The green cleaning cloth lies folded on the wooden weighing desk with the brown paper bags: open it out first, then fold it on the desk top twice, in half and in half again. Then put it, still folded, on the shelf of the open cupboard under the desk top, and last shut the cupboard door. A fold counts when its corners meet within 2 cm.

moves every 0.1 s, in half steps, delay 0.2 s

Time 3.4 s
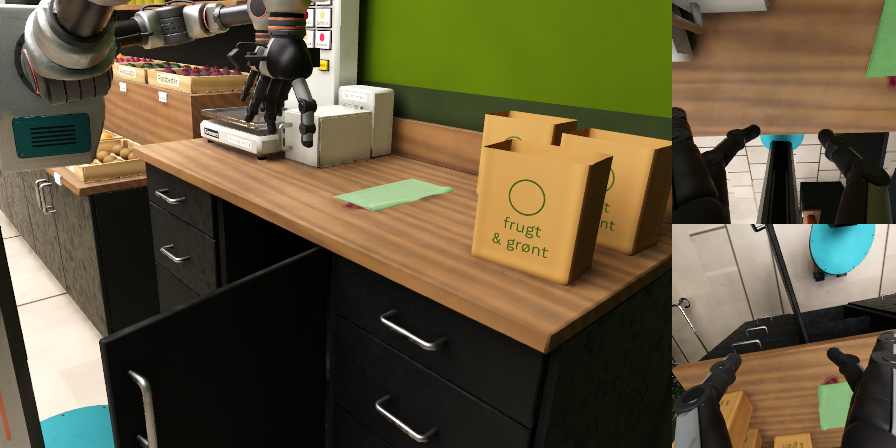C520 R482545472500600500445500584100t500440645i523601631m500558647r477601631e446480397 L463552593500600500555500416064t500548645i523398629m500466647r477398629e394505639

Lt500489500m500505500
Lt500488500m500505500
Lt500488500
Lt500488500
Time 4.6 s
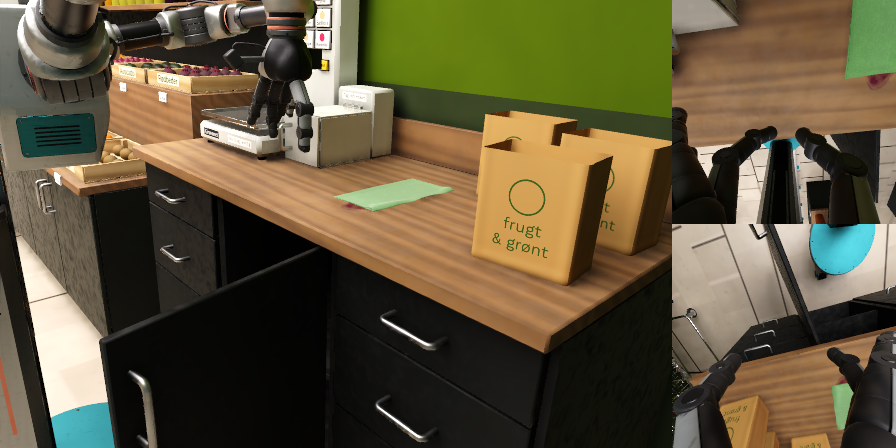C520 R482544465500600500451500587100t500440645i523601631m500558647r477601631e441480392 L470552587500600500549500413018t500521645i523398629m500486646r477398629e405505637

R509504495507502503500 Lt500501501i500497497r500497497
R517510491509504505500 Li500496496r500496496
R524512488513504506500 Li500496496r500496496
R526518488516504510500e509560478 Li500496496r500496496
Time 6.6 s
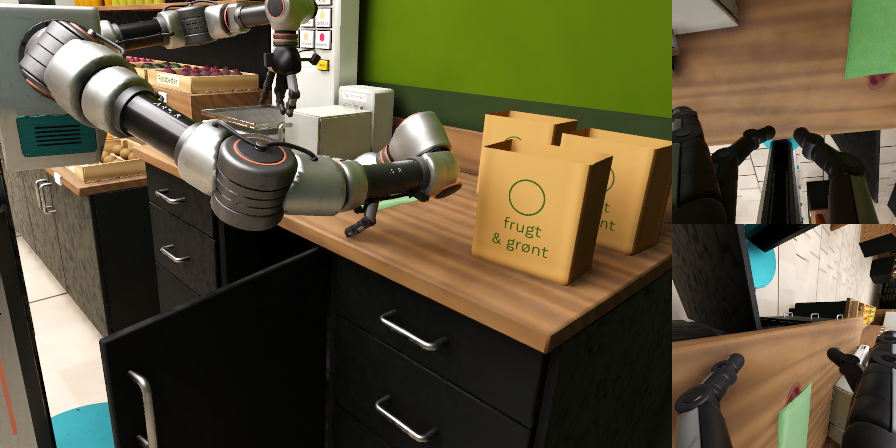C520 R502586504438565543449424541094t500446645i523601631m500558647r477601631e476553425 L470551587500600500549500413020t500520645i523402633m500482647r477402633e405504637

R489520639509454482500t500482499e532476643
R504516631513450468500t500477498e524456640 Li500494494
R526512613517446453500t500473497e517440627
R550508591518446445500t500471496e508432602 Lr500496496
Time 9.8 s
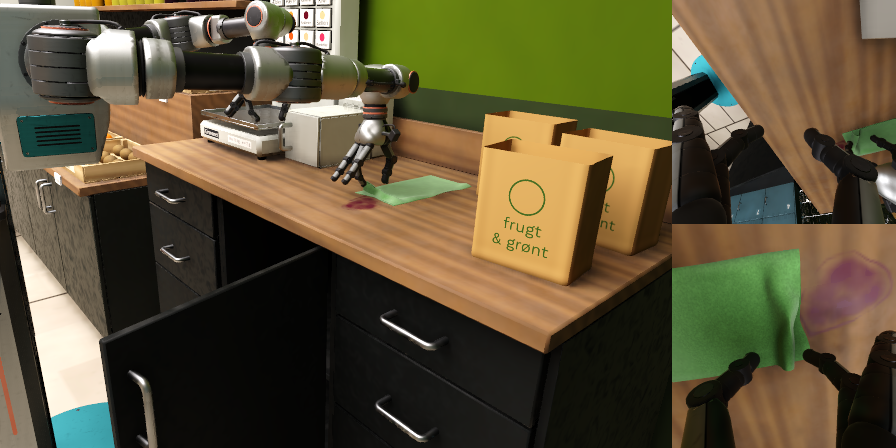C520 R525592573501600492417497445047t500464645i523600631m500529647r477600631e481525507 L458557595506599484596498527046t500533645i523403634m500469647r477397629e389511654

R500508500m500496501 L489506508494464501500
Rt500505500m500497501 L491504507496474501500e481494511
Rt500505500 L495502505498486500500i500496496
Rt500505500m500494500 L498500500i500496497
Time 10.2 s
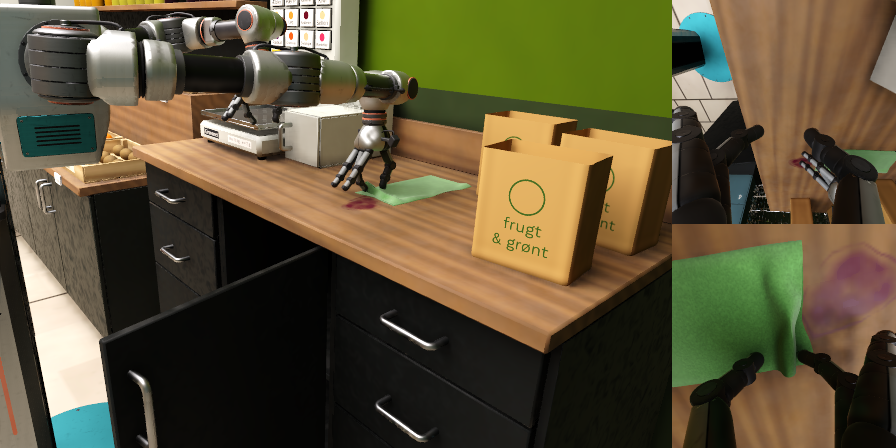C520 R525595573501600492417497445038t500468645i523599633m500524646r477599633e481527507 L455559597511598483581502559046t500533645i523402633m500469647r477397629e383512658

Rt500505500m500495500
Rt500505500m500495500
Rt500505500m500494500
Rt500505500m500494500
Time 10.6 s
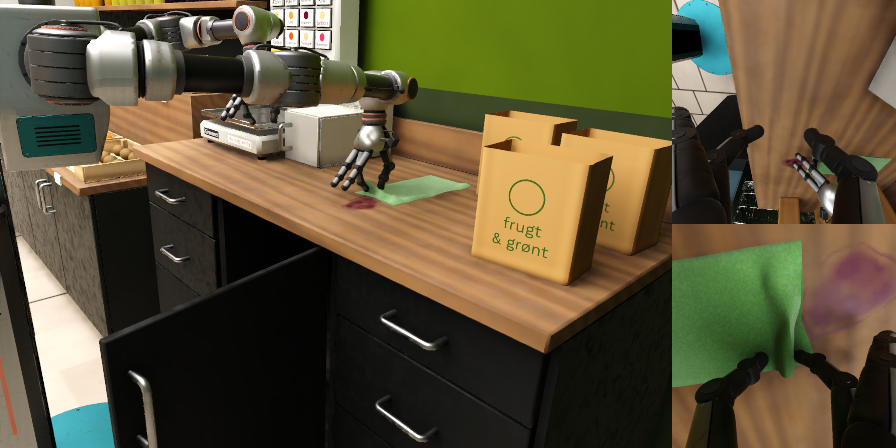C520 R525595573501600492417497445027t500473645i523599632m500518647r477599632e481527507 L454559598512598482577502564046t500533645i523399631m500469647r477397629e382511658

Rt500505500m500494500
Rt500505500m500494500
Rt500505500m500494500
Rt500505500m500494500
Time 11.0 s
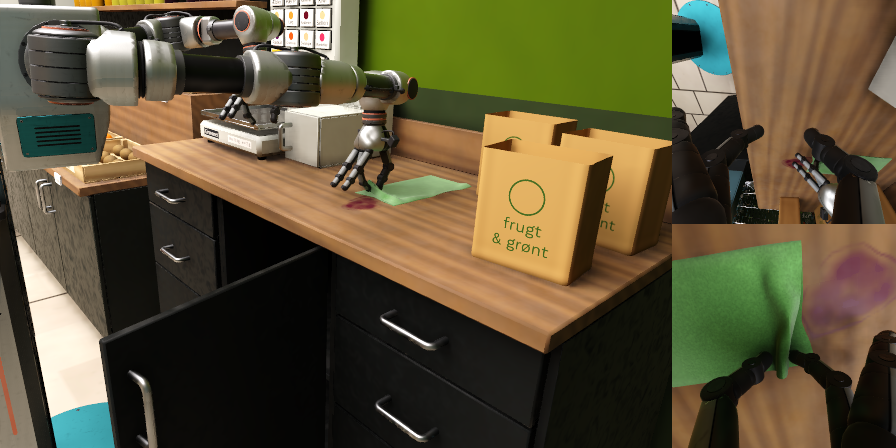C520 R525595573501600492417497445016t500479645i523599632m500512647r477599632e481527507 L454559598512598482577502564046t500533645i523397629m500469647r477397629e382511658

Rt500505500m500494500
Rt500505500m500494500
Rt500505500m500494499
Rt500505500
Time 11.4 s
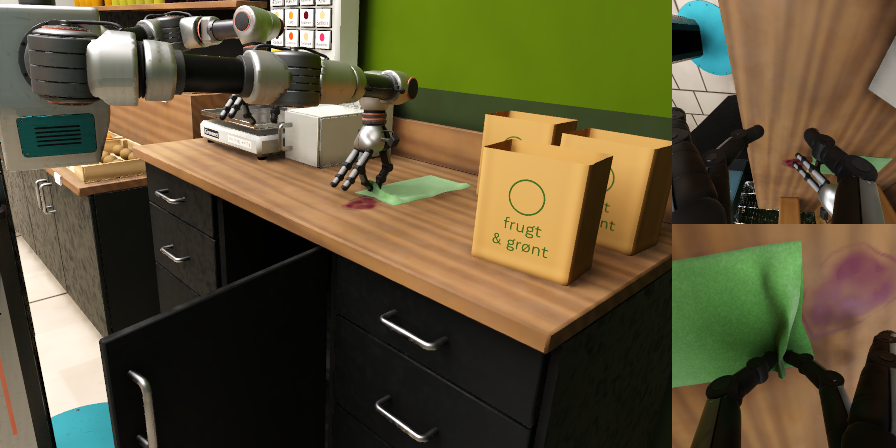C520 R525595573501600492417497445004t500484645i523599632m500506647r477599632e481527507 L454559598512598482577502564046t500533645i523397629m500469647r477397629e382511658

Rt500506500
Rt500507499
Rt500505498m500493497
Rt500509496i500501499m500485493r500501499
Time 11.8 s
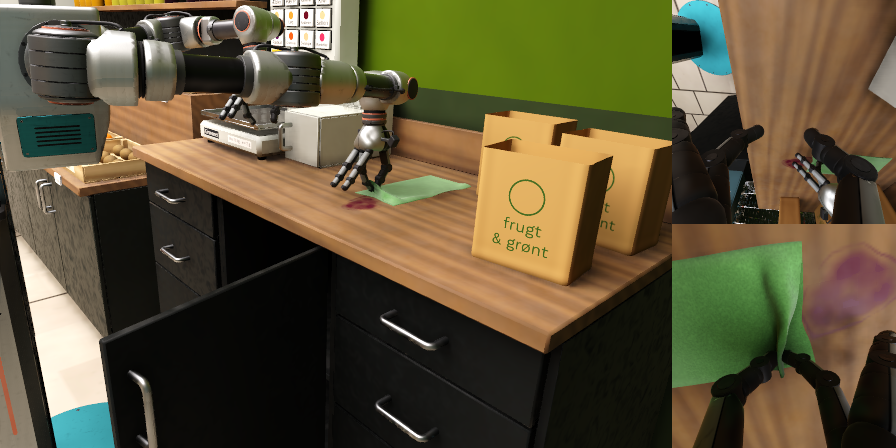C520 R525595573501600492417497445000t500487646i523600632m500504648r477600632e481527507 L454559598512598482577502564046t500533645i523397629m500469647r477397629e382511658

Rt500513494i500497502m500478489r500497502
Rt500514493i500494505m500478488r500494505
Ri500494505m500478488r500494505
R496498501i500496503r500496503
R486494498i500496502r500496502
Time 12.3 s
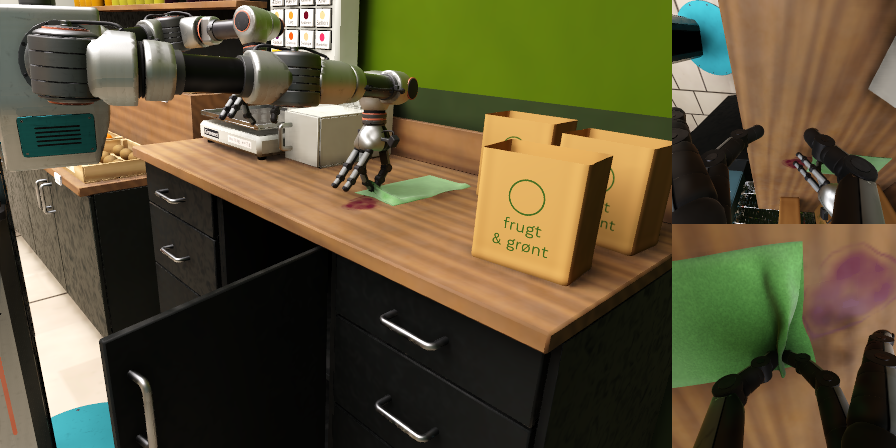C520 R525595573501600492417497445000t500487646i523595636m500504648r477595636e481527507 L454559598512598482577502564046t500533645i523397629m500469647r477397629e382511658

R471490494t500514494i500497502r500497502
R457490495502498500500i500497502r500497502e518484459
R445492498502498502500i500495503r500495503e517484463
R441496499503498504500i500496502r500496502
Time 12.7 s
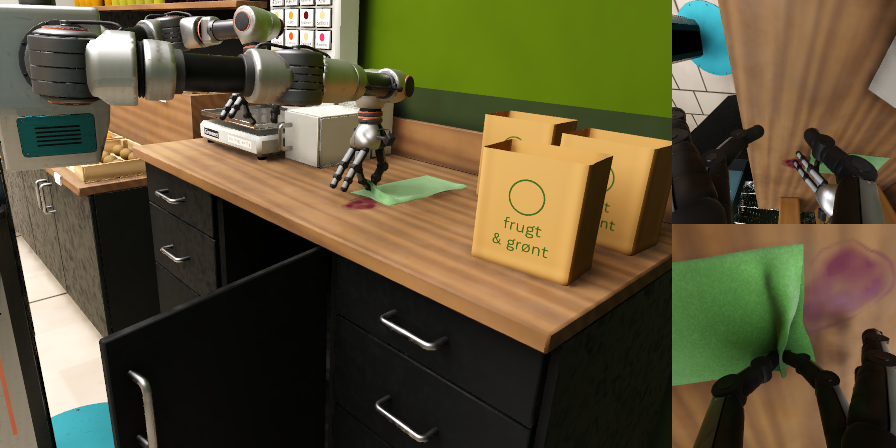C520 R521594573502600492417497445000t500487646i523589639m500504648r477589639e483526504 L454559598512598482577502564046t500533645i523397629m500469647r477397629e382511658

R441498499503498506500
R443494499503498506500i500497501r500498501
R441496499503498506500i500496502r500496502
R443496499503498504500i500495502
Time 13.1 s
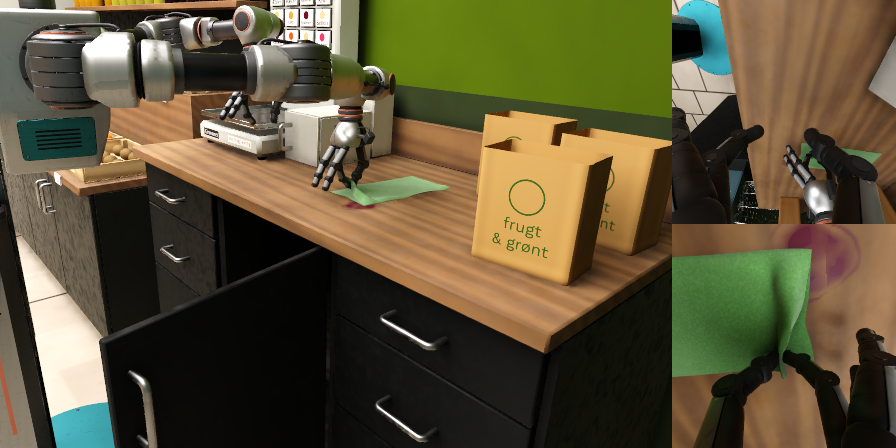C520 R509592572501600495418498443000t500487646i523585642m500504648r477585642e486523496 L454559598512598482577502564046t500533645i523397629m500469647r477397629e382512658

R447498500503498504500i500495502
R458498500503498504500r500497501
R469500499i500497501
R484500498500500502500r500497501
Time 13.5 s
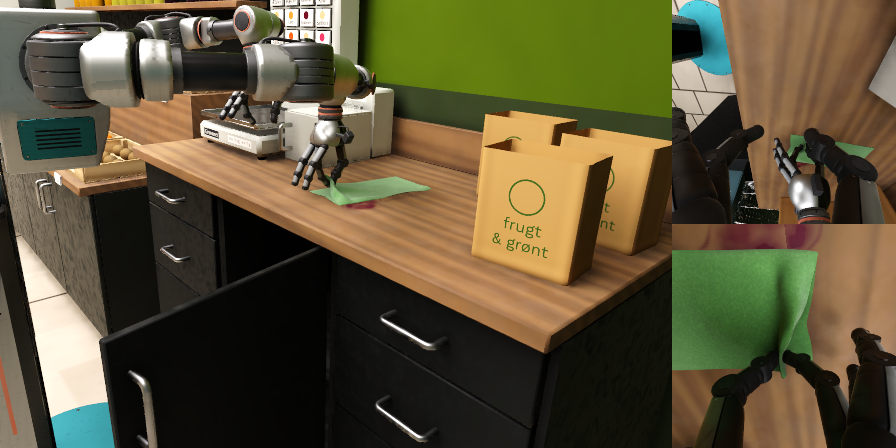C520 R496592572499600497419497442000t500487646i523580644m500504648r477582644e487523492 L454559598512598482577502564046t500533645i523397629m500469647r477397629e382512658

Rr500498501
R500500500500500502500
hold
R502496498
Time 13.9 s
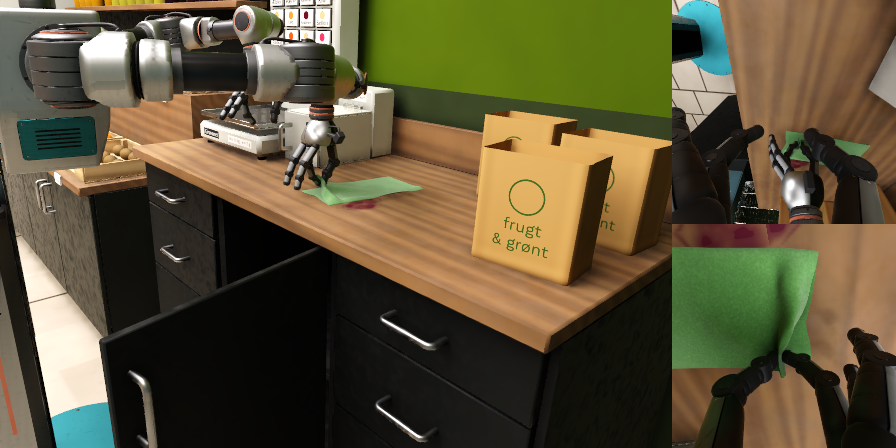C520 R492592572498600498419497441000t500487646i523577645m500504648r477579645e488523491 L454559598512598482577502564046t500533645i523397629m500469647r477397629e382512658

R507484491503500504500
R513470482507502505500 L504502497
R520460471511502506500 L516512487500502502500
R523454464514502510500 L531522475502504502500
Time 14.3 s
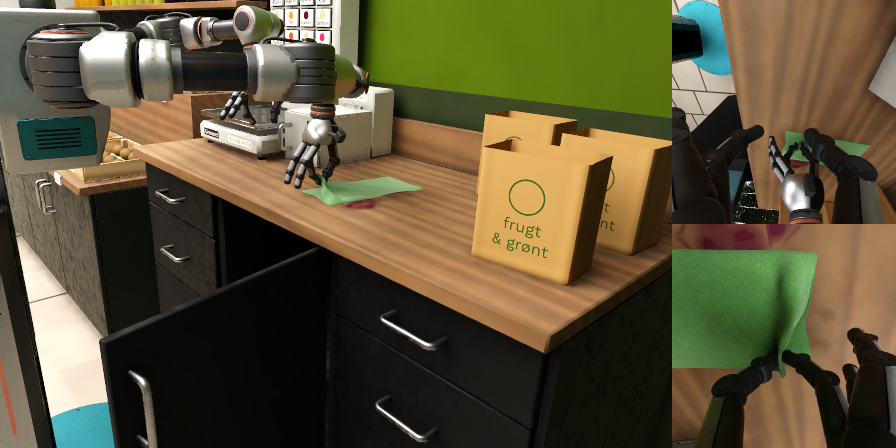C520 R492590571496600499419496441000t500487646i523577645m500504648r477578645e488523490 L454559598512598482577502564046t500533645i523397629m500469647r477397629e382512658

R526454458514502512500 L543530467502506502500
R528456455516502512500 L553536462502506500500
R531464451516502512500 L556538459504508499500
R530470447518502513500 L556540457504508499500
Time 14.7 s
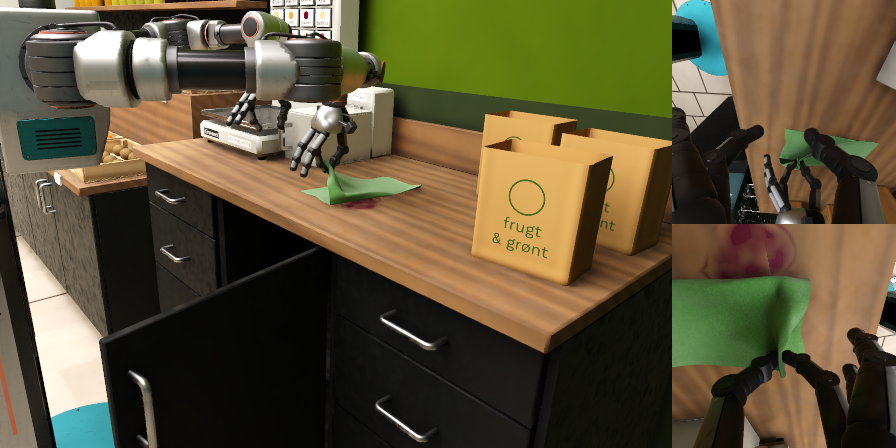C520 R497580564490599509418496442000t500487646i523577645m500504648r477578645e491521477 L460563593510598483579503562046t500533645i523397629m500469647r477397629e389513653

R532478444518504513500 L556542457504508499500
R534488442516504512500 L556540459504508499500
R534496442516502510500 L553536462504508499500
R532504444514502510500 L547532464502506500500
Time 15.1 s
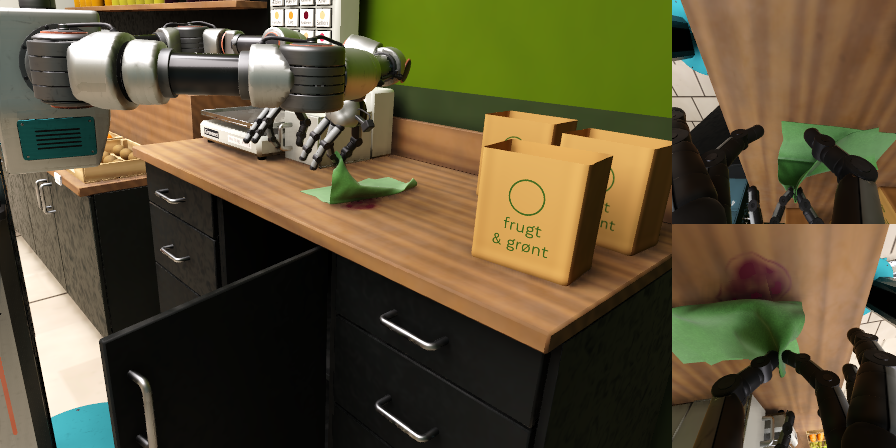C520 R504573552481596522417497444000t500487646i523577645m500504648r477578645e491522460 L473572584508599485582502557046t500533645i523397629m500469647r477397629e402517642

R529510449513502508500 L540528470502504500500
R526514456511502506500 L535526474502504500500
R521512464509502507500 L527520480502504500500
R514508476507502505500 L520514487502504500500
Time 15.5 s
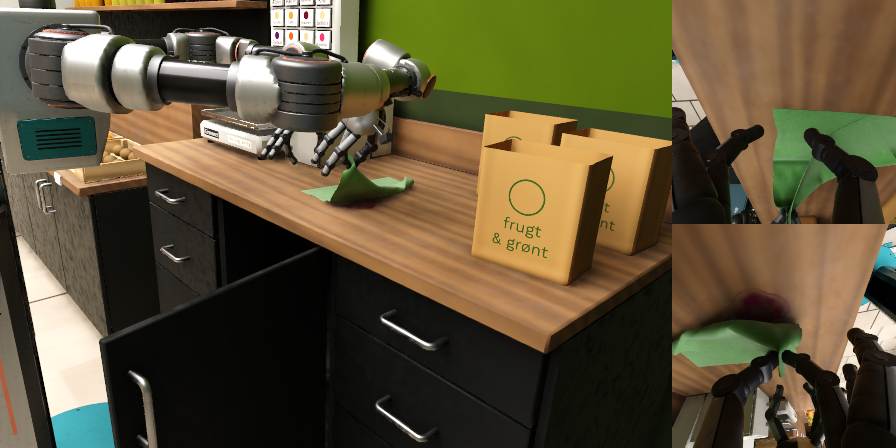C520 R511573540475591533417497445000t500487646i523577645m500504648r477578645e489527446 L484580576506599486585502553046t500533645i523397629m500469647r477397629e412521631

R506506489 L511506494
R500502498 L502502498
hold
hold
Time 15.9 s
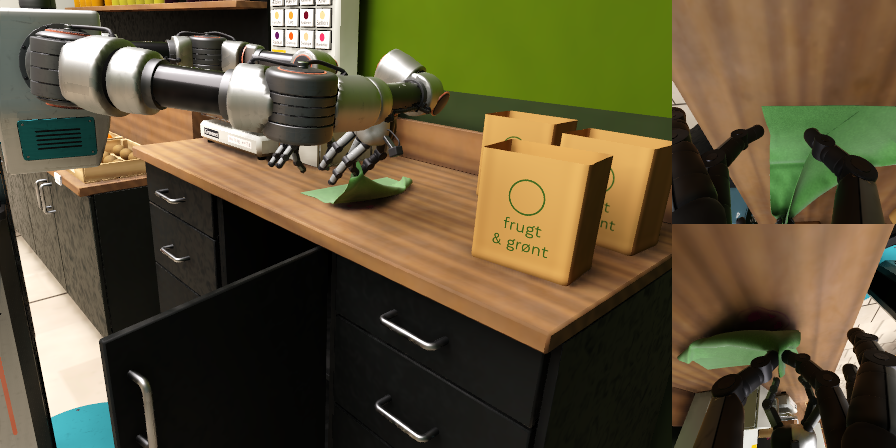C520 R514575534472588538416497446000t500487646i523577645m500504648r477578645e488529441 L489583573505599487587502550046t500533645i523397629m500469647r477397629e415523624

L503510493500496498500
L506522487500492500500
L508532485500490500500
L510534484500490500500
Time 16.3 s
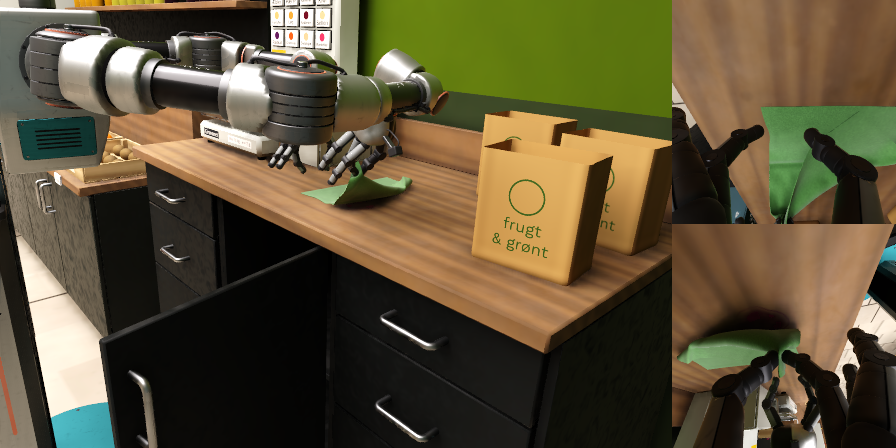C520 R514575535472588538416497446000t500487646i523577645m500504648r477578645e488529441 L489584572507599487586501551046t500533645i523397629m500469647r477397629e415523624

L506532487500492500500
L505530491
L501528496500498498500
L500522500
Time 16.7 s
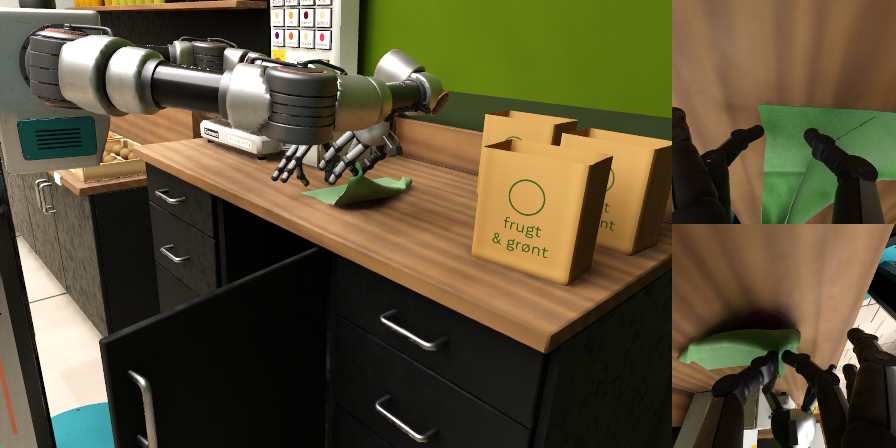C520 R514575535472588538416497446000t500487646i523577645m500504648r477578645e488529441 L490591569507599488582501557046t500533645i523397629m500469647r477397629e417527621

L500516500
L500514500
hold
L502514500500500502500
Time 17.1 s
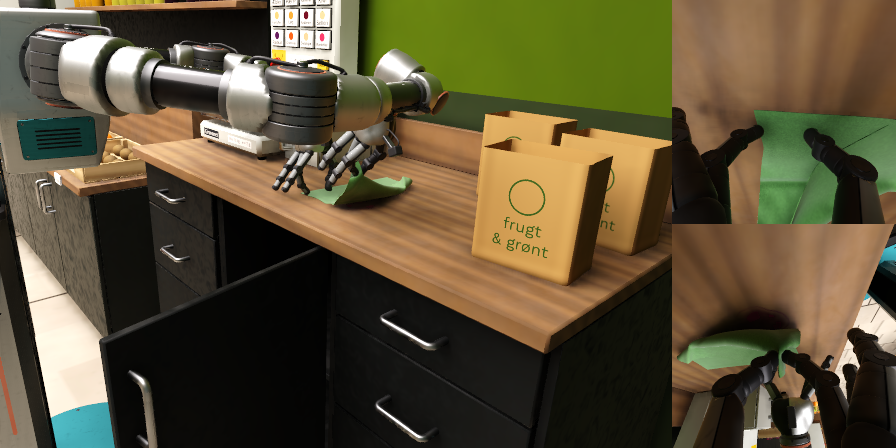C520 R514575535472588538416497446000t500487646i523577645m500504648r477578645e488529441 L491596568508599488581501558046t500532645i523397629m500469647r477397629e417529620

hold
hold
hold
L502510502t500496500m500504500
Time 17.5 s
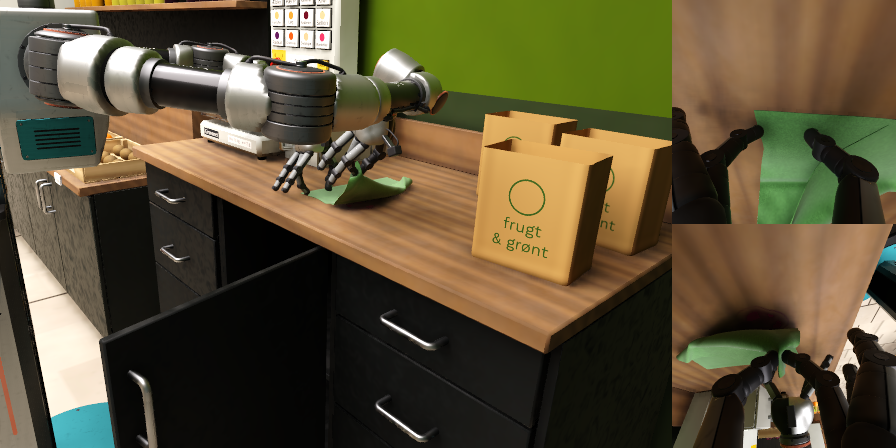C520 R513575534472588538416497446000t500487646i523577645m500504648r477578645e488529441 L491596568508599488581500558046t500532645i523397629m500469646r477397629e417529620

L502506502
Lt500496500
L500506500498500502500t500496500m500504500
Lt500496500m500504500
Lm500504500
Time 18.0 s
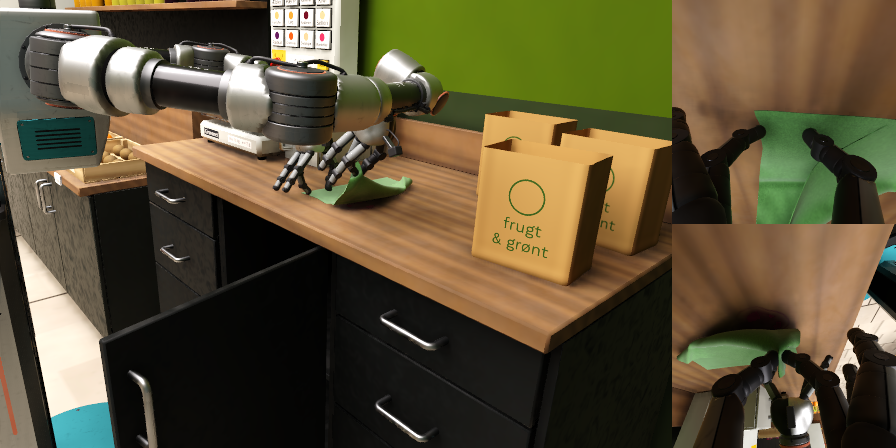C520 R514575535472588538416497446000t500487646i523577645m500504648r477578645e488529441 L491596569508599488581501558041t500530645i523397629m500472646r477397629e417529620

L500506498498500502500t500496500m500504500
Lt500496500m500504500
L498504498499502504500t500496500m500504500
L498504498497502505500t500495500m500504500
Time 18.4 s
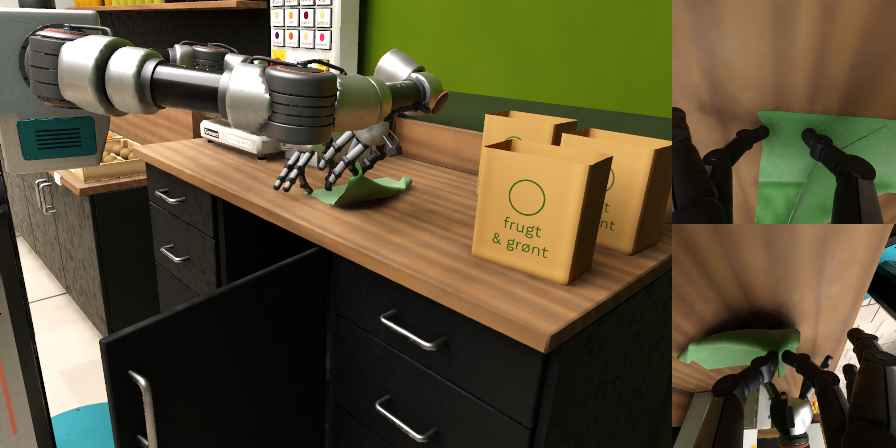C520 R514575535472588538416497446000t500487646i523577645m500504648r477578645e488529441 L491596569507599488581501558036t500529645i523397629m500476646r477397629e417529620

L500504500497500505500t500501500m500504500
L500504500497500505500m500504500
Lt500502500m500504500
L498504498497500505500m500504500
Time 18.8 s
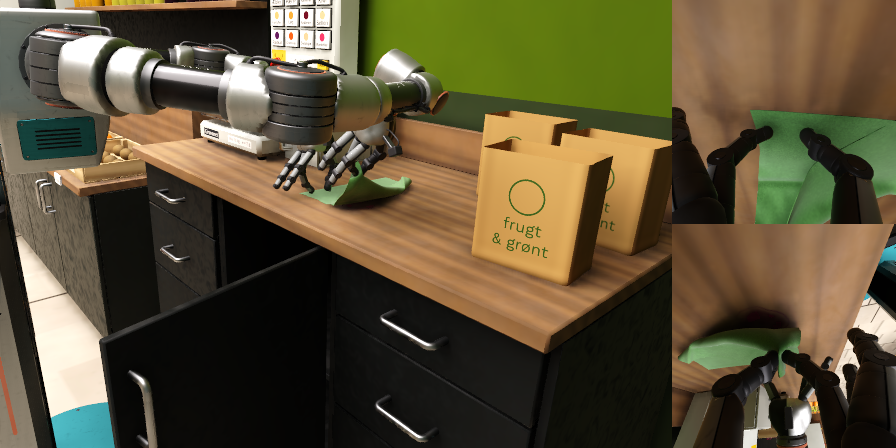C520 R514575534472588538416497446000t500487646i523577645m500504648r477578645e488529441 L491595569505599486581504558030t500528645i523397629m500480646r477397629e418530619

L500502500497502505500m500504500
L500502500497502505500m500504500
Lm500504500
Lm500504500
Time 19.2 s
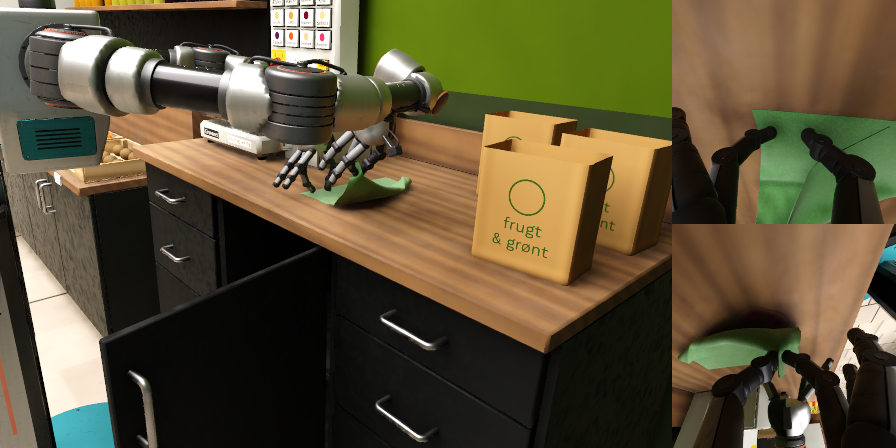C520 R514575535472588538416497446000t500487646i523577645m500504648r477578645e488529441 L491595569503599485582506557026t500529644i523397629m500485646r477397629e418530619

Lm500504500
Lm500504500
Lm500504500
L500504500m500504500
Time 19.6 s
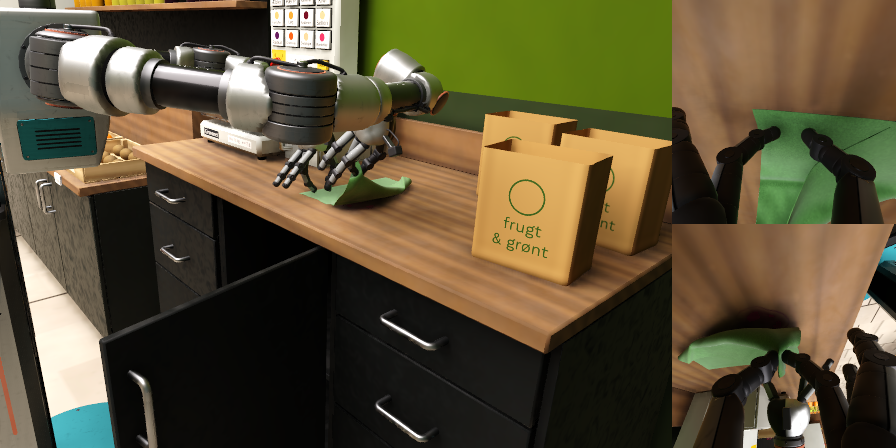C520 R514575535472588538416497446000t500487646i523577645m500504648r477578645e488529441 L491595569502599484582507557022t500529644i523397629m500489646r477397629e418531619

Lm500504500
Lm500504500
Lm500504500
Lm500504500
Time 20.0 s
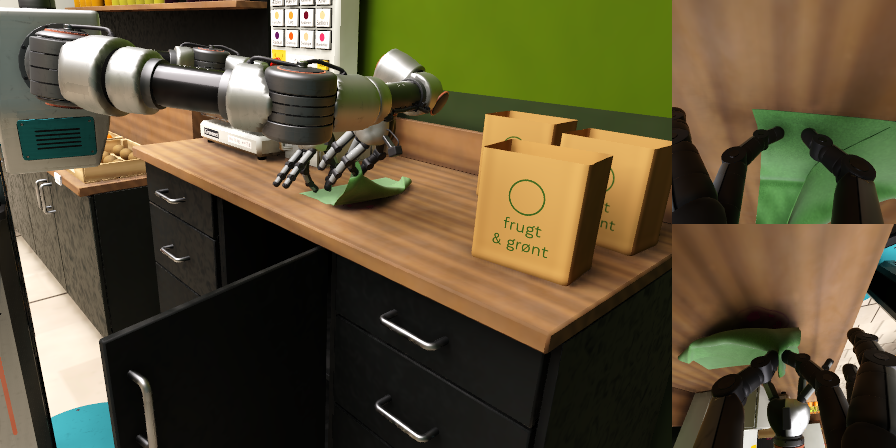C520 R514575535472588538416497446000t500487646i523577645m500504648r477578645e488529441 L491595569502599484582507557018t500529644i523397629m500493646r477397629e418531619

Lm500504500
Lt500499500m500502499r500501501
Lt500494499i500503503m500508496r500504503
Lt500489498i500506505m500514493r500506505
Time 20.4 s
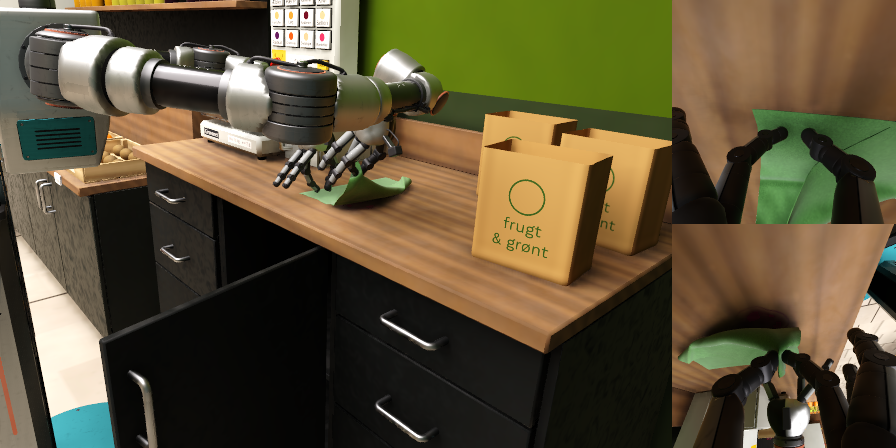C520 R514575535472588538416497446000t500487646i523577645m500504648r477578645e488529441 L491595569502599484582507557014t500529644i523397629m500498646r477397629e418531619

Lt500487497i500506505m500515492r500506505
Li500506505r500506505
Lt500492498i500506505m500507496r500506505
Li500506505m500507496r500507505
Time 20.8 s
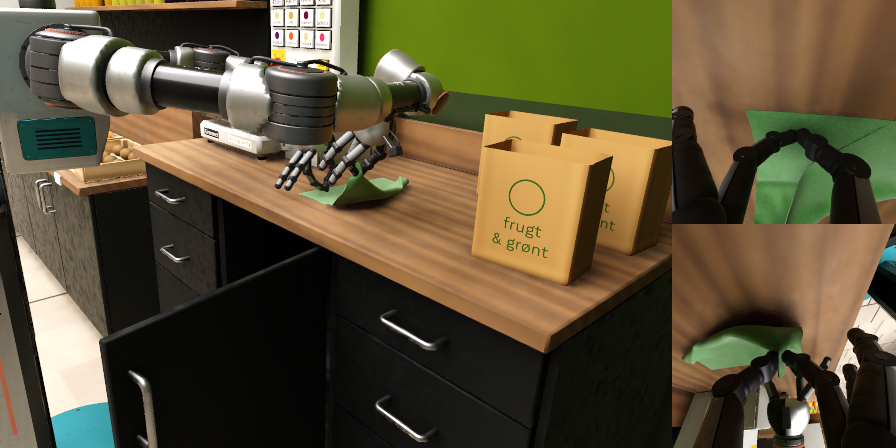C520 R514575535472588538416497446000t500487646i523577645m500504648r477578645e488529441 L491595569502599484582507557000t500522643i523402633m500508641r477402633e418531618

Lt500501502i500493494m500492505r500492494
Lt500499502
hold
Lt500497501
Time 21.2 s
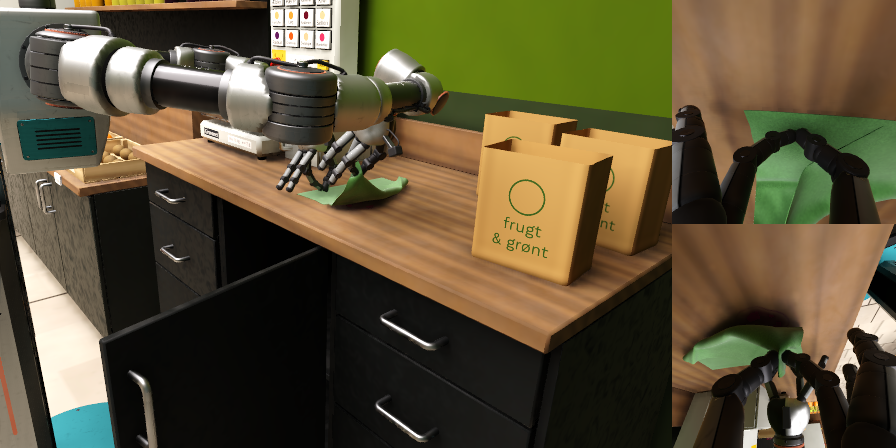C520 R514575535472588538416497446000t500487646i523577645m500504648r477578645e488529441 L491595569502599484582508557000t500521644i523404635m500505643r477404635e418531618

L500500500502498500500t500496500
L500494498506494499500t500496500
L500486498510492498500t500491500m500490501
L498486498510494497500t500493500
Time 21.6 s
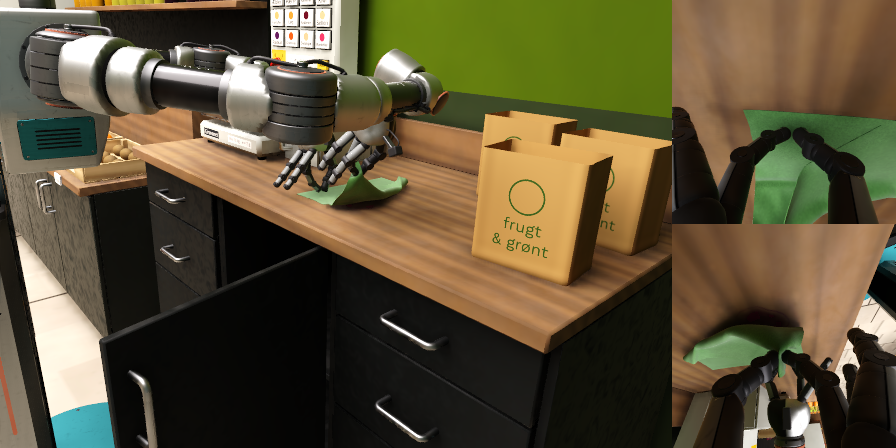C520 R514575535472588538416497446000t500487646i523577645m500504648r477578645e488529441 L491595569503599485581507558001t500519645i523398630m500500646r477399631e418530619

L498490498505498495500t500497500m500489500
Lt500505500m500488500
Lt500512500m500485500
L500500500t500517500m500482500
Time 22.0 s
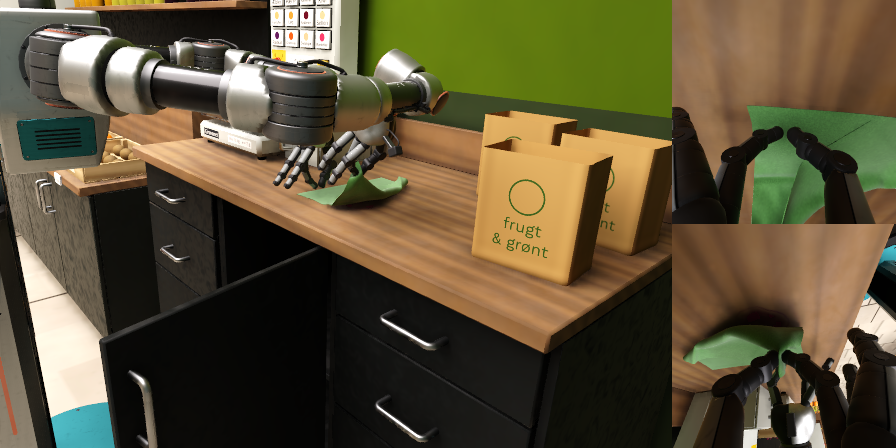C520 R514575534472588538416497446000t500487646i523577645m500504648r477578645e488529441 L491592568506599491579501561004t500513645i523398630m500491646r477399631e418527619

Lt500520500m500481500
Lt500518500m500483500
Lt500512500
hold
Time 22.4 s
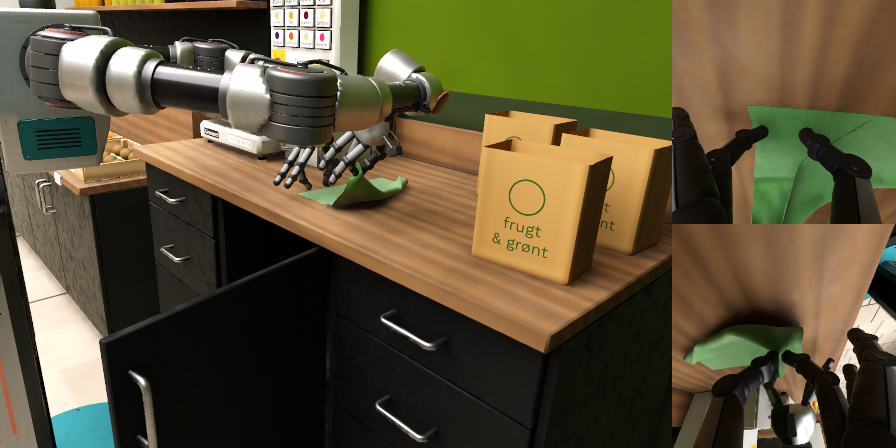C520 R514575535472588538416497446000t500487646i523577645m500504648r477578645e488529441 L491592568506599491579501561040t500529645i523398630m500471647r477399631e418527619

hold
hold
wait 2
L502506502
L505512503
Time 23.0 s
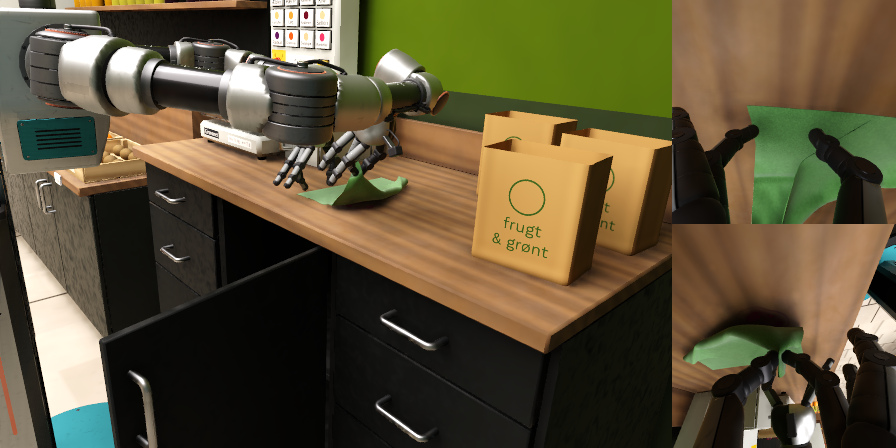C520 R514575535472588538416497446000t500487646i523577645m500504648r477578645e488529441 L491592568506599491579501561057t500538645i523398630m500463647r477399631e418527619

L505514503
L505514503
L505510503
L503508504
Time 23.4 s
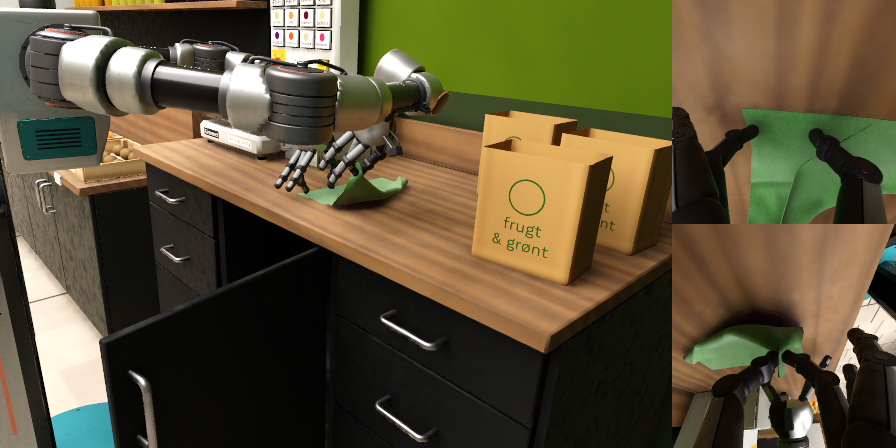C520 R514575535472588538416497446000t500487646i523577645m500504648r477578645e488529441 L491595569505599491579501561057t500538645i523398630m500463647r477399631e418528618

L502506502502500500500
Lt500497500m500503500
Lt500495500m500505500
hold
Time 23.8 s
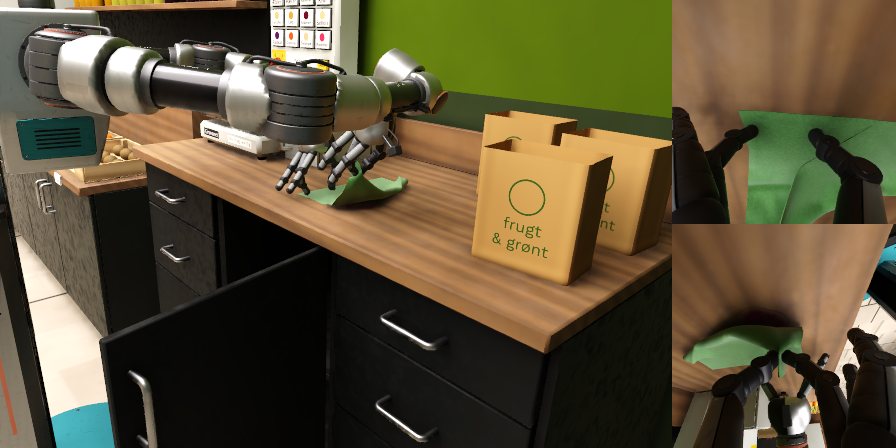C520 R514575534472588538416497446000t500487646i523577645m500504648r477578645e488529441 L492596569506599491579501561057t500538645i523398630m500463646r477399631e418529618

Lt500495500m500505500
Lt500495500m500505500
Lt500495500m500505500
L500506500498500502500t500495500
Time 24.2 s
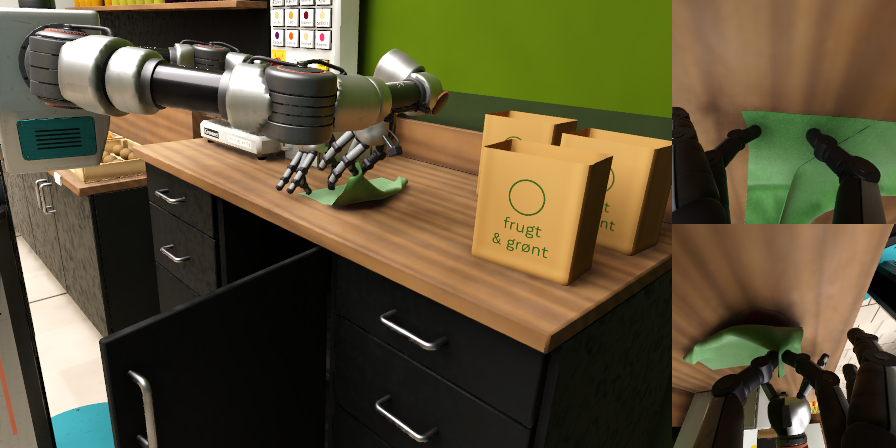C520 R514575535472588538416497446000t500487646i523577645m500504648r477578645e488529441 L492596569506599491579501561051t500535645i523398630m500466646r477399631e419529618

Lt500495500m500505500
Lt500495500m500504500
Lt500495500m500504500
L498504498498500502500t500495500m500504500
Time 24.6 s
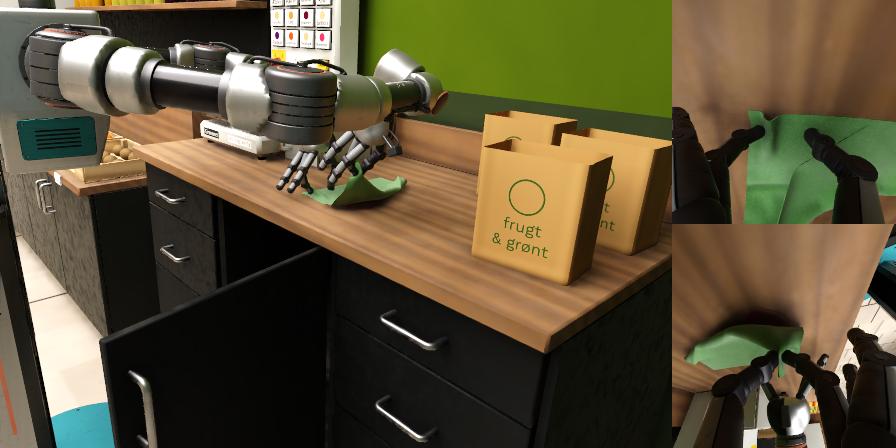C520 R514575535472588538416497446000t500487646i523577645m500504648r477578645e488529441 L492596570506599491579501561043t500532645i523398630m500471646r477399631e419529617

Lt500495500m500504500
L500504500496500503500t500495500m500504500
Lt500495500m500504500
L498504498499500504500t500495500m500504500
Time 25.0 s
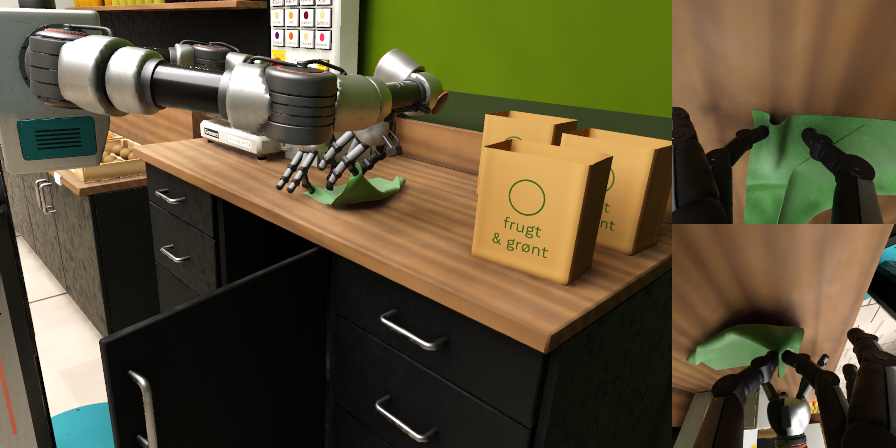C520 R514575535472588538416497446000t500487646i523577645m500504648r477578645e488529441 L492595570505599491579502561036t500529645i523398630m500476646r477399631e419529617

L498504498499502504500t500495500m500504501
L500504498497502505500t500495500m500504501
Lt500495500m500505500
Lt500495500m500506500
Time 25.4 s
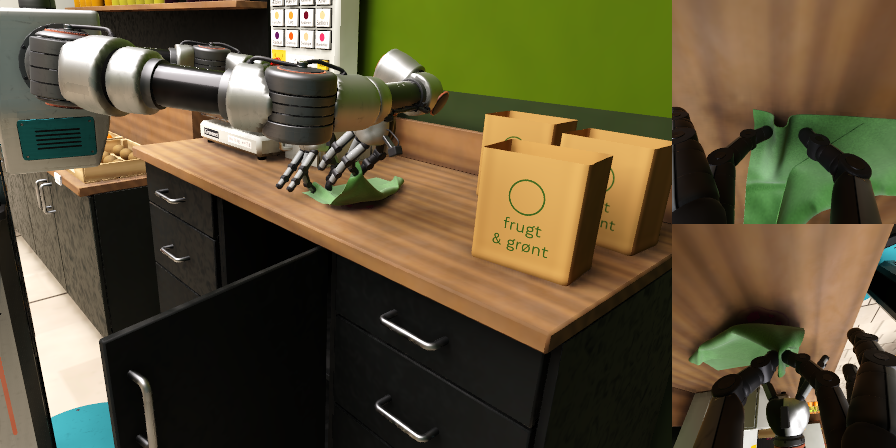C520 R514575534472588538416497446000t500487646i523577645m500504648r477578645e488529441 L492595570504599490580503561028t500526645i523398630m500480647r477399631e419529617

L498504500497500505500t500495500m500506500
Lt500495500m500506500
Lt500495500m500506500
L500504498t500495500m500506500
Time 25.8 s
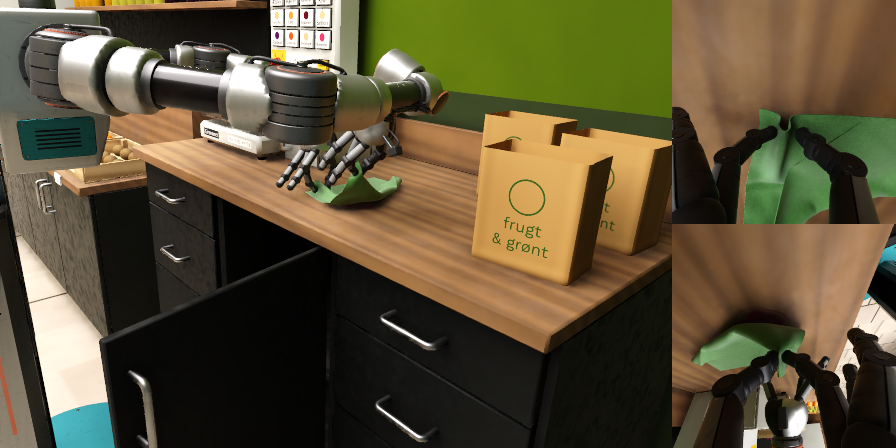C520 R514575534472588538416497446000t500487646i523577645m500504648r477578645e488529441 L492595570502599488579506561018t500522645i523398630m500486647r477399631e419529616

Lt500495500m500506500
Lt500495500m500506500
Lt500495500m500506499
Lt500495500m500506499
